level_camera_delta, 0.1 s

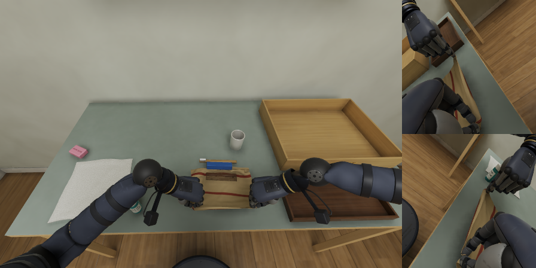R 187 589 201, -2 100 0, -100 -2 -2, 0, tips 15 42 123, 17 56 125, 7 45 63, -10 43 56, -22 42 51. L -27 589 202, 2 100 0, -100 2 -2, 0, tips 15 -40 123, 16 -55 124, 7 -45 63, -10 -43 56, -22 -42 51. Base. Head 0 49. Camera 674, 0 75 66, 100 0 0

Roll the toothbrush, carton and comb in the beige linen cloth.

R501515491500500500500t502511496i502485494m500500500r500500500l500500500 L500515491t501488496i502514494m500500500r500500500l500500500 B500500500
